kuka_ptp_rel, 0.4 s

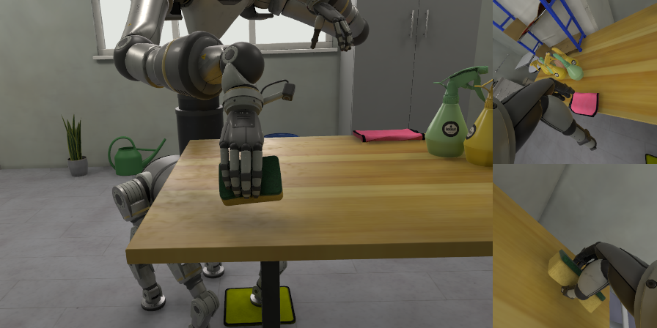R joints 61 40 -33 67 19 -71 57, 728 -439 805, 0 0 -100, 71 -71 0, 41, tips 13 15 104, 17 68 105, 3 70 105, -11 67 102, -23 66 92. L joints 74 40 -53 144 45 -115 76, 479 103 989, -5 0 -100, -100 0 5, 81, tips 13 10 103, 18 -89 104, 3 -89 105, -11 -90 102, -24 -88 86. Torso joints 195. Camera 1168 -868 1030, -69 66 -30, 70 72 -3

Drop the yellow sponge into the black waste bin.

R: PTP_REL {A1 -0.93, A2 3.02, A3 1.75, A4 7.11, A5 1.71, A6 -5.24, A7 0.10}
R: GRIP(39.2)
R: SET_thumb({thumb_x 0.0, thumb_y -2.7, thumb_z 0.8})
R: SET_index({index_x -0.1, index_y 1.1, index_z 0.2})
R: SET_ring({ring_x 0.0, ring_y -1.2, ring_z 0.1})
R: SET_little({little_x 0.0, little_y -1.0, little_z 0.0})
L: PTP_REL {A1 0.02, A2 -0.06, A3 -0.03, A4 -0.04, A5 -0.02, A6 -0.02, A7 -0.01}
